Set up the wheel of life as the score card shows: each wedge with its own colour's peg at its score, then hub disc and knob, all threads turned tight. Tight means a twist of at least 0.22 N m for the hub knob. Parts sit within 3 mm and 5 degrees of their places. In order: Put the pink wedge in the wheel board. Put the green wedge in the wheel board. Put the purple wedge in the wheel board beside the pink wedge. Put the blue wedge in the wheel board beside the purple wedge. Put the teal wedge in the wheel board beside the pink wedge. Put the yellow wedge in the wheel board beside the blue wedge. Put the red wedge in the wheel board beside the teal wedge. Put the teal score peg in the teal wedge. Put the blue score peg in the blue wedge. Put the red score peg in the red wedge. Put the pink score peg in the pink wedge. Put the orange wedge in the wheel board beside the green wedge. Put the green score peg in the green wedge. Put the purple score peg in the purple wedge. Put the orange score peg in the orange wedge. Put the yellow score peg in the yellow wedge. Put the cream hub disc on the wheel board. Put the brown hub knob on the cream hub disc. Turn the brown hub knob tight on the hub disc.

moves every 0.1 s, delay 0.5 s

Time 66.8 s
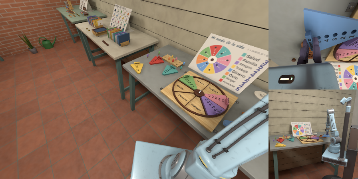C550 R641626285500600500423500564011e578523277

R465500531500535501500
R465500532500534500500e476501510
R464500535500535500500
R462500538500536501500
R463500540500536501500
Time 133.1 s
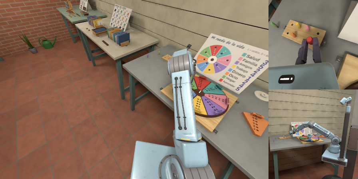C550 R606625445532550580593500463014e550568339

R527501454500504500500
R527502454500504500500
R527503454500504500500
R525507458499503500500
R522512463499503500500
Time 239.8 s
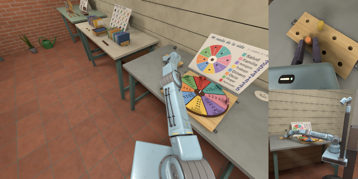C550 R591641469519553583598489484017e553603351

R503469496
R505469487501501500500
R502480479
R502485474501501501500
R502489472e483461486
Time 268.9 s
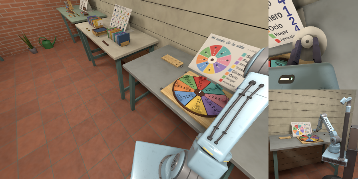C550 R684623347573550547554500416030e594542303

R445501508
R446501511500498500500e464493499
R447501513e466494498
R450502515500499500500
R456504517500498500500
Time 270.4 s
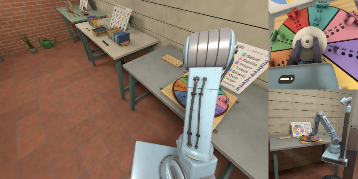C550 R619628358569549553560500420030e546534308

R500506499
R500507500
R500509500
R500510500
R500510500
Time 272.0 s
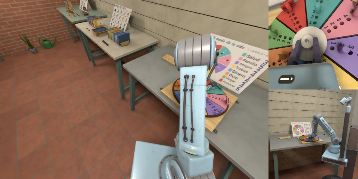C550 R619637358569549553560500420030e544541317

R500476500
R509468495499503502500
R524472487497508504500e497485480
R538482480495512507500e498496494
R545492475494516509500e509501503
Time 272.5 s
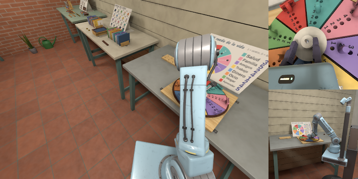C550 R619637358569549553560500420044e544541317

R550498472494520511500e520503507
R551500472495522513500e528505508
R550500472496522514500
R550500472497524515500
R548500473498524515500
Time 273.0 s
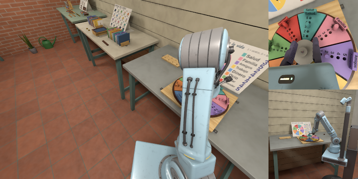C550 R631624351571557541549500413044e543534308

R545499475499523515500e547510501
R546499474500524516500
R547500474502524516500
R546501474504524515500
R546500474505524514500
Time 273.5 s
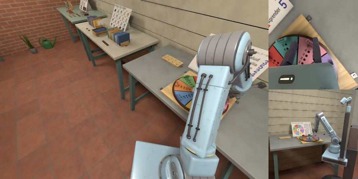C550 R658624336564577506509501400044e559537312

R546500474506523514500
R547501474507522513500e559533486
R545503475508521511500e557536482
R541506478508519510500e554538478
R539508479508517508500
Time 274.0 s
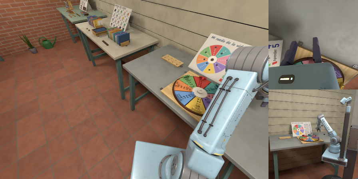C550 R683624321537592486464500407043e587545311

R535514481507515506500
R532520482506513506500
R524524487506511505500
R514526492505509503500
R506518498503505502500
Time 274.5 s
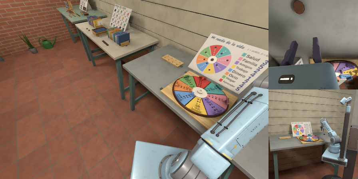C550 R707626308510599490431500427043e618563302

R502508500
hold
hold
R500508500
R499515499
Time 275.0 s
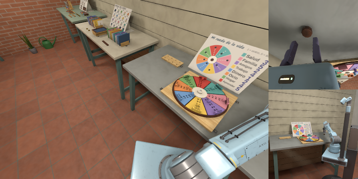C550 R720637300500600499417500444043e638584288

R499518500
R500516500
R501514501
R501510501
R501505501
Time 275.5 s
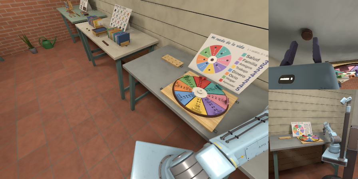C550 R720640300500600500417500444043e639586288

R500502500
hold
hold
R500500500500500499460
R500500500500500500460
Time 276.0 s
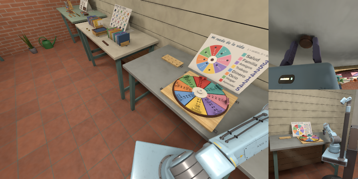C550 R720647300500600500417500444044e639588289

R500499500500500500460
R501500500500500500467
R500498500
R498484500500499500500
R495469502500498500500
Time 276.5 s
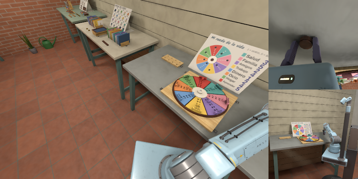C550 R720648300501600500417500444038e639588289

R485460508500496500500
R474461514500494500500e473460518
R462467520500493500500
R457477523500492500500
R453485524500492501500
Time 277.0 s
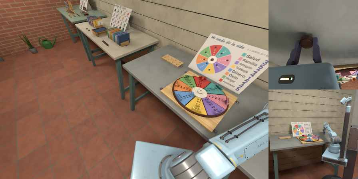C550 R719643300500600500418500443031e639587289

R451490525499491501500
R451494526499491500500e457470517
R450497526500490500500e458474515
R451499525500490500500
R451499526500490500500
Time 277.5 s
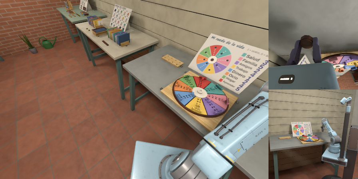C550 R702626310501600500425501433031e623565298

R450500526500490501500
R450500526500490501500e465484505
R452500526500491500500e465486505
R451500527500491500500e466487503
R451500526499491500500e468488501
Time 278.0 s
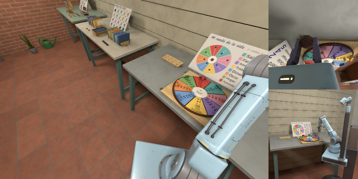C550 R675624324501600500439501421031e601549306

R451500525499491500500e470489501
R451500526500491500500e471491501
R451500526500492501500e472493500
R453501525500493500500e474496501
R458504522500494500500e478497502
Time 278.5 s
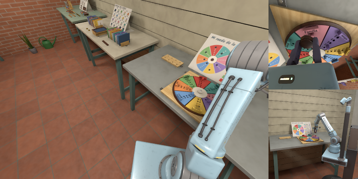C550 R648624339501600500454500411031e582539308

R468510517500496500500e485501505
R481514511500497500500e492504507
R491511505
hold
hold
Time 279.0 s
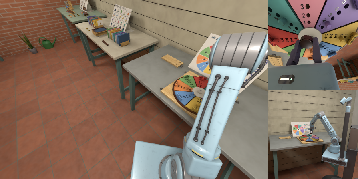C550 R622624353501600500468500405031e566535308

hold
R499503500500500501500
R499507500
R500509500
R500509500
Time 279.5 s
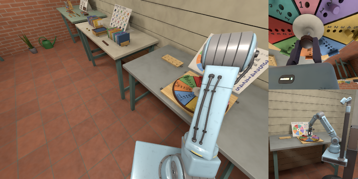C550 R615628357501600500471500404031e561536311

R500508500
R500506500
R500504500
R500502500
R500501500
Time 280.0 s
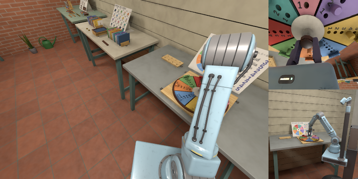C550 R615631357500600500471500404031e562537311

hold
hold
R500500500500505500500
R500500500501512500500
R499500501501523500500
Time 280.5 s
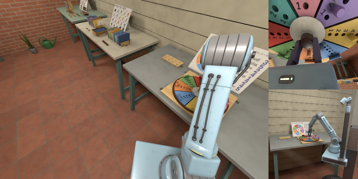C550 R615634357500600500471500404031e563538313

R498500502500535500500e485507511
R497500504500546500500
R497500505500554500500
R498500506499558500500e477516519
R499500506499559500500e476520521
R501500507499558500500e478522521
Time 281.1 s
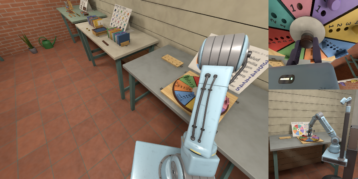C550 R614634357500600500448500415031e561538313

R502500507500558500500e481524521
R504500506500559500500e483526521
R505500505499558500500e486528521
R506500504499558500500e488529520
R506500503500558500500e490530519
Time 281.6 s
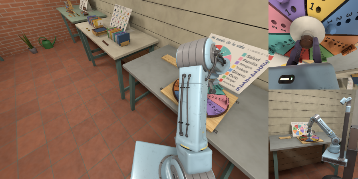C550 R612634361500600500400500499031e550545322

R507500502500559500500e492532519
R507500501500558500500e495532518
R507500499500558500500e496531516
R507500498500557500500e498532515
R506500497500557500500
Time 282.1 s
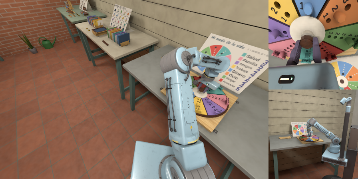C550 R614634364500600500453500588031e541559333

R505500496500557500500
R504500495500557500500e500532511
R503500494500558500500e500532510
R501500494500558500500e502532509
R500499494500558500500
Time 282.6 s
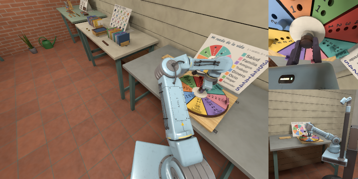C550 R618634364500600500556500583031e539577343

R498499495500557499500
R497499495500557499500
R496500496501557500500e503532505
R495500497501555499500e503531504
R496499499500542499500
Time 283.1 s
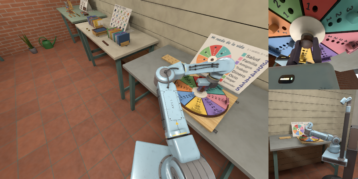C550 R620634360500600500599500489031e539593348

R497499500500527500500
R498500501500520500500
R498500501500519500500
R498500501500519500500
R498500501500522500500
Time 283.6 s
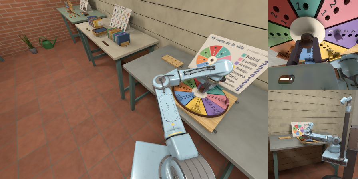C550 R617635357500600500541500409031e540609351

R496500502500535500500
R495500502500548500500
R495500503500547500500e500510500
R496500503500539500500
R498500503500527500500e499502500
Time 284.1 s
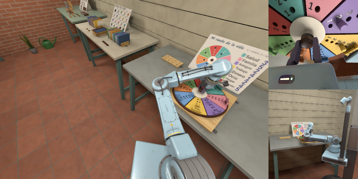C550 R616635357500600500503500400031e540615351

R499500502500517500500
R500500501500508500500
hold
hold
R500500500500498500510
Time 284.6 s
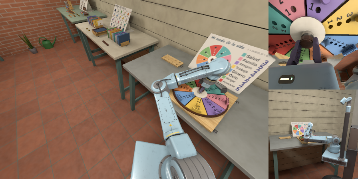C550 R613634358500600500433500426031e540620351

R500500499500495500509
R501500498500487500500
R502500495500478500500e496488500
R504500495500468500500e493480499
R506499496500458500500e496477499
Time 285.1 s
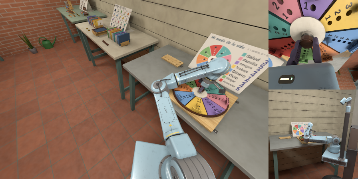C550 R613634358500600500425500433031e540620351

R507500498500450500500
R509499499500446499500
R509500501500444499500
R509500503500443500500
R508500505500443500500
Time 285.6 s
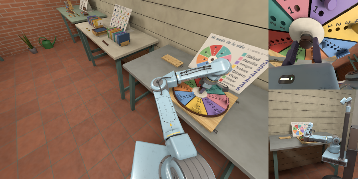C550 R614634357500600500457500410040e538614351

R507499506500443500500e503470494
R505499507500443500500e503473494
R504500508500444500500
R502500509500444500500
R499500509500443500500
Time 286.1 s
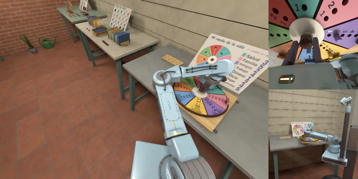C550 R619634357500600500557500418040e538600350

R497499509500443500500e502472489
R496499508500444500500e502475489
R494500507500444500500e503473488
R493500505500444500500e503471486
R492500504500444500500e504472485
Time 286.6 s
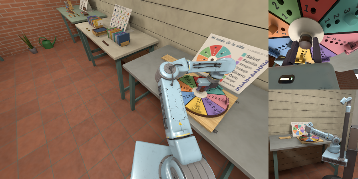C550 R621635361500600500599500511040e540584346

R491500502500443500500e505472483
R491499500500443499500e506472482
R491499498500443499500e507473482
R492500496500444500500e509474482
R492500494500444500500e512475481
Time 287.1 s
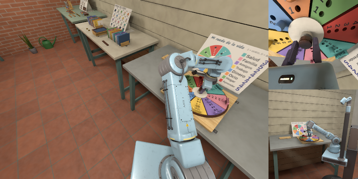C550 R618635365500600500537500593040e542569339

R494500493500444500500e514476480
R495500492500443500500e515478479
R498500491500443500500e517480479
R499499491500444499500e518482480
R501500491500443499500e520484481
